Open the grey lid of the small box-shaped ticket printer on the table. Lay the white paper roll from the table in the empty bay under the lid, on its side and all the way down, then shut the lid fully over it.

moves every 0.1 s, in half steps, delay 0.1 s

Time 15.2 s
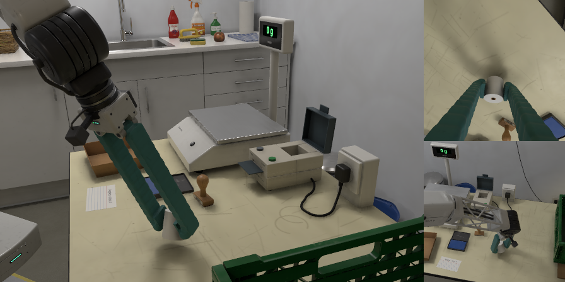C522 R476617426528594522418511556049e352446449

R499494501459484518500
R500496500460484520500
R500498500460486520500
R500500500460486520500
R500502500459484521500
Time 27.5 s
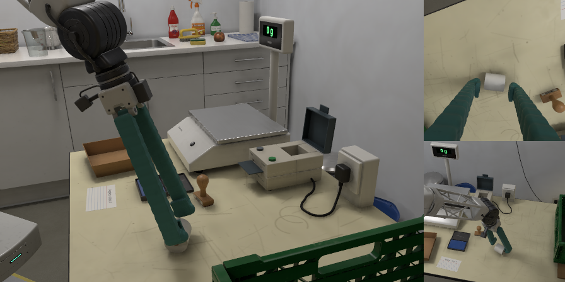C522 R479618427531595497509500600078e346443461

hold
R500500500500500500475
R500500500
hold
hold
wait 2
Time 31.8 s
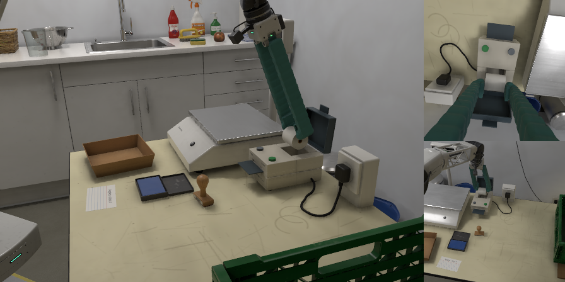C522 R555594505535593512468500595055e394461481

R500522497
R501532499
R500532500
R499532499
R499528499
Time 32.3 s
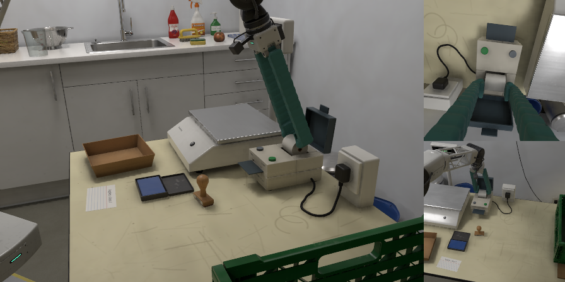C522 R555601504535593512468500595055e396462481

R499522499
R499516501
R500508500
R500502500
hold
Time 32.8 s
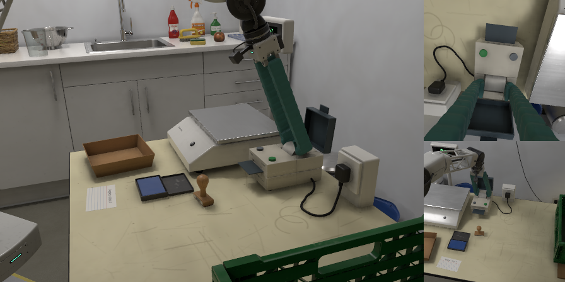C522 R555606504535593512468500595055e397463481

hold
hold
R500500500500500500515
hold
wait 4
R499494499
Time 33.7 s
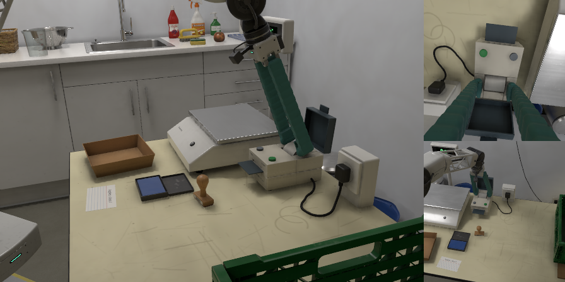C522 R555606505535593512468500595070e397463481

R500468500
R504438501
R513410504
R527396510
R555402519
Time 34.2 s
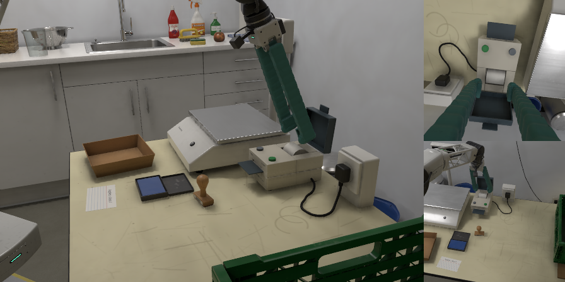C522 R556594505535593512468500595070e395462481

R579422526
R593456532
R595480533
R586512530
R568532523
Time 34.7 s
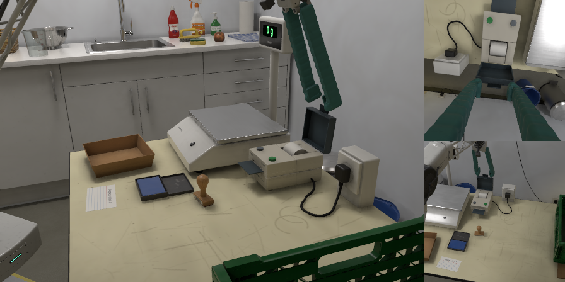C522 R575576512534593512468500595070e412473485

R525546509
R484550493
R449524483
R432500477
R424492474
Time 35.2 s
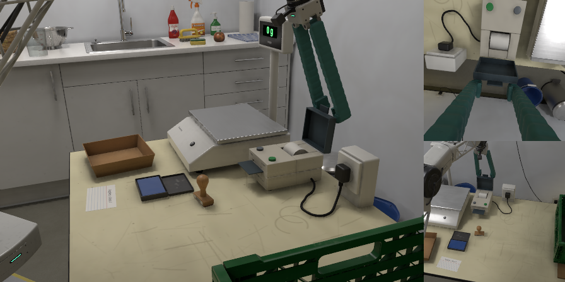C522 R579586513535593512468500595070e414475485

R422500473
R425512476
R429524477
R436540479
R442548481
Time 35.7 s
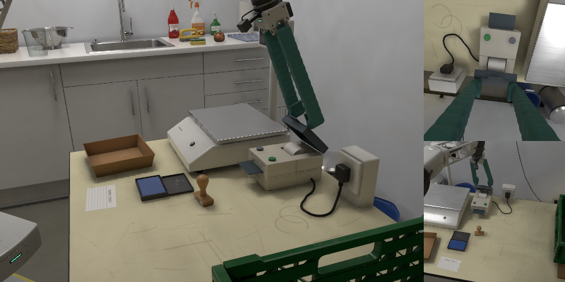C522 R559588506537592513468500595070e395462481

R458548486
R473544490
R486536494
R492524497
R496512499
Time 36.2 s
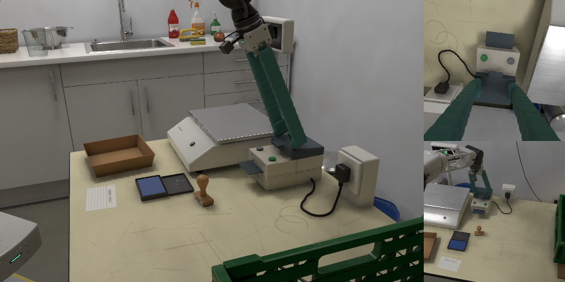C522 R549600503536592512468500595070e390459480

hold
hold
R493478499
R487448496500500500540
R473412490500500500540
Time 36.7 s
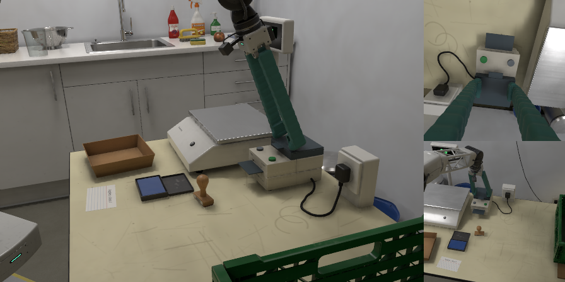C522 R549599503535593512468500595070e390459480

R456396484500500500540
R439390481500500500540
R434400478499500501540
R439422481
R453444484
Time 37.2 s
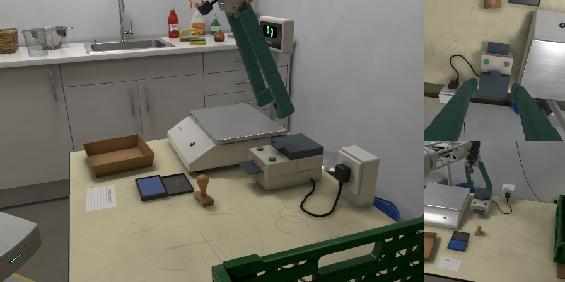C522 R536574498537592512468500595097e372451477

R473470490
R490490496
hold
hold
hold
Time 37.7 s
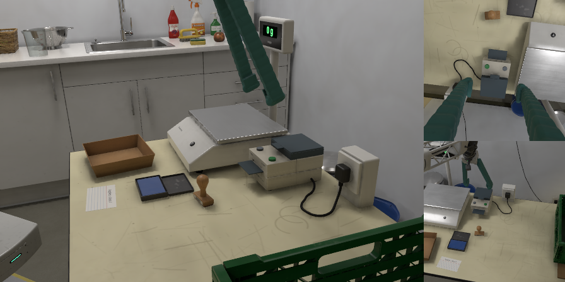C522 R530566496536593512468500595120e365448476

hold
hold
hold
hold
hold
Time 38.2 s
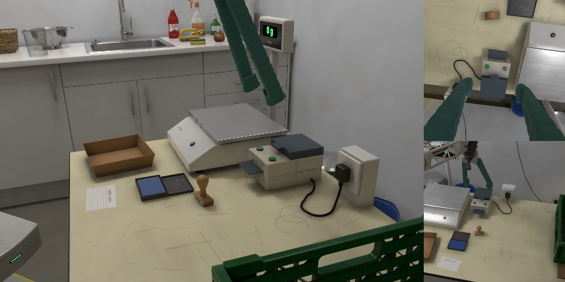C522 R530566496535593512468500595120e365448476

hold
hold
hold
hold
hold
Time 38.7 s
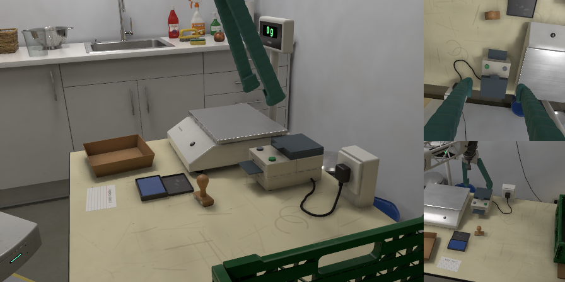C522 R530566496536593512468500595120e365448476

done
